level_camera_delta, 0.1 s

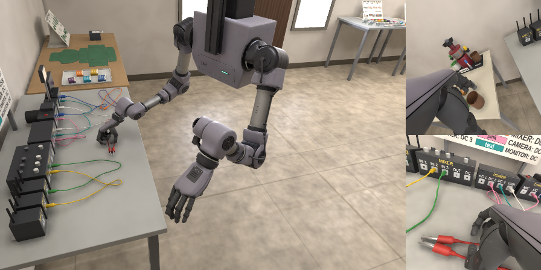R -430 890 1149, 9 94 -34, -99 6 -9, 6, tips 16 31 109, 22 61 110, 5 43 74, -11 40 66, -27 38 59. L -10 635 561, 0 100 0, 71 0 70, 96, tips 15 12 123, 26 -106 124, 5 -106 125, -16 -106 122, -40 -102 103. Base. Camera 897, 4 57 82, 100 -6 0

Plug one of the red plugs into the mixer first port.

R501501500500500500499t500500500i500500500m500500499r500500500l500500500 Lt500500500i500500500m500500500l500500500 B500500500
